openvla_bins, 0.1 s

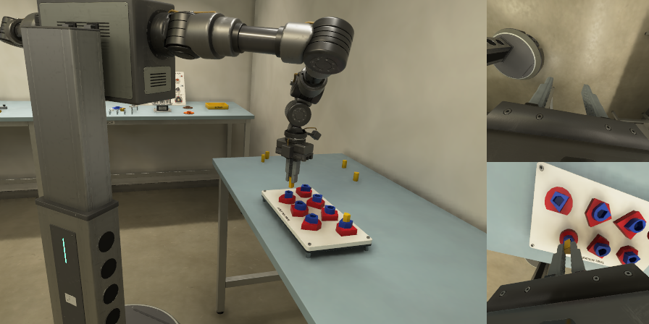R 153 50 1137, -5 95 31, 71 25 -66, 11. L -714 -187 1609, -5 95 31, -12 -31 94, 56. Base. Camera 1357, 4 -95 -31

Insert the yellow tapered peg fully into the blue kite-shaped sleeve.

128 129 128 128 128 128 20 128 128 128 128 128 128 129 128 128 128
